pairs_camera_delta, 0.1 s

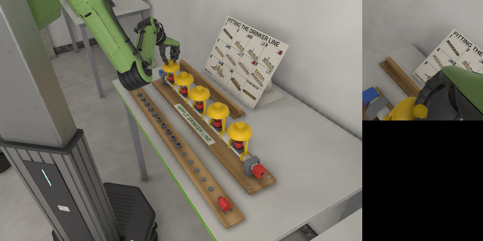R -49 -269 1296, 7 75 66, 71 -50 50, 20, tips 15 28 124, 24 62 125, 7 63 125, -10 43 55. Base. Camera 786, -7 -77 -63

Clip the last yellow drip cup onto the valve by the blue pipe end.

position x=+2 y=+5 z=+0 rotation rx=-0.5 ry=+0.1 rz=+0.2 grip=-15 thumb thumb_x=+1 thumb_y=+14 thumb_z=-4 index index_x=-1 index_y=-7 index_z=-2 middle middle_x=+0 middle_y=-8 middle_z=-3 ring ring_x=+0 ring_y=+0 ring_z=+0 | base forward=+0 left=+0 turn_left=+0.0
